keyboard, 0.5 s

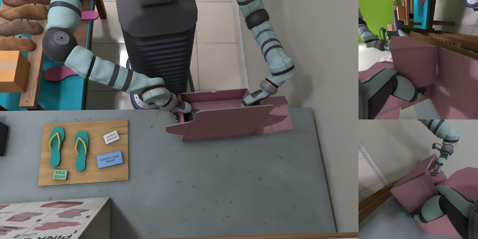R 47 959 348, 0 97 -26, 100 1 4, 4, tips 11 25 106, 16 41 101, 4 44 96. L 292 947 349, 7 70 -71, 99 0 10, 0, tips 13 -33 104, 18 -42 105, 4 -44 105. Base. Camera 981, 3 94 34, 100 -4 0

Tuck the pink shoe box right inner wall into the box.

R> f13 x4
